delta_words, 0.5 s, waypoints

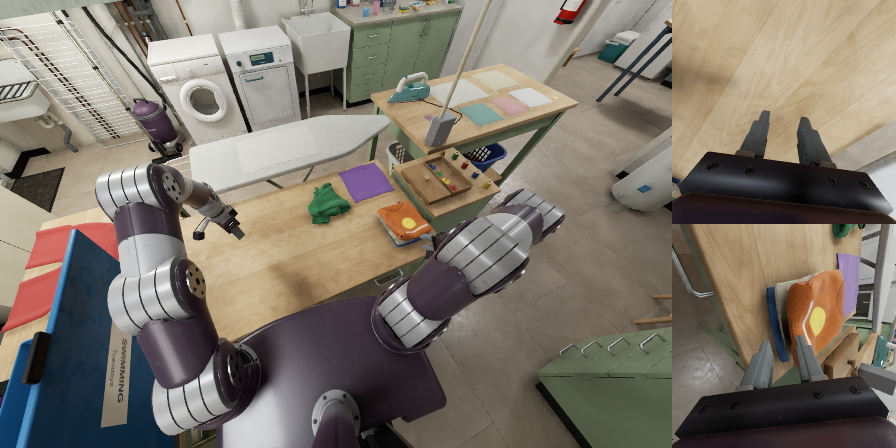R 347 763 424, -28 72 64, -29 -70 66, 33. L -369 702 431, 6 100 8, -81 0 59, 40. Base. Camera 1643, 0 83 55, 100 0 0

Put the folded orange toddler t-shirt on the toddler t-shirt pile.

R left 24 up 47 near 21 tipnear 12 tipright 5 open 4 L right 0 tipaway 0 B500500500
